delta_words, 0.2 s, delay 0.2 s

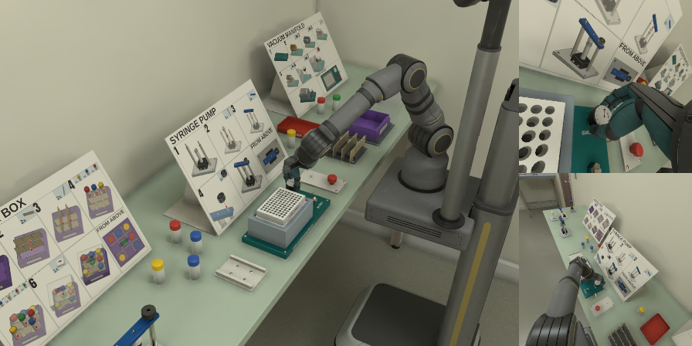R 87 910 1286, 0 100 -2, -37 1 93, 34, tips 13 16 104, 18 62 105, 3 63 105. Base. Camera 974, 0 56 83, 100 1 0

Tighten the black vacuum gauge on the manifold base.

R away 2 tipaway 1 cw 51 close 16t505523494i499484496m500491498 B500500500
